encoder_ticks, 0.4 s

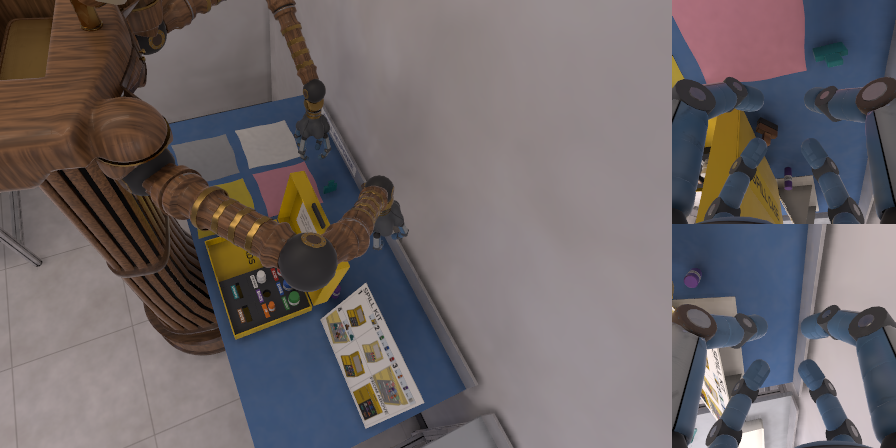R joints 52 103 -117 107 79 -52 93, 724 -312 1238, 27 0 -96, 81 -55 23, 50, tips 0 -35 179, 35 0 178, 0 35 179, -35 0 178. L joints 41 95 -129 109 85 -42 -70, 592 174 1098, 0 -18 -98, 73 68 -12, 59, tips 0 40 179, 39 0 179, 0 -39 179, -40 0 179. Torso joints 653. Base. Camera 289 -859 2392, 21 46 -86, 97 -24 11
2643,3216,719,3271,2949,1459,3105,50,0,-35,179,35,0,178,0,35,179,-35,0,178,2513,3125,577,3293,3019,1569,1252,59,0,40,179,39,0,179,0,-39,179,-40,0,179,653,0,0,2048

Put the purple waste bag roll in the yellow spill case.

2556,3146,696,3130,3094,1368,3079,44,0,-32,177,31,0,177,0,30,177,-31,0,177,2514,3126,578,3294,3020,1569,1252,60,0,40,179,39,0,179,0,-40,179,-40,0,179,653,0,0,2048
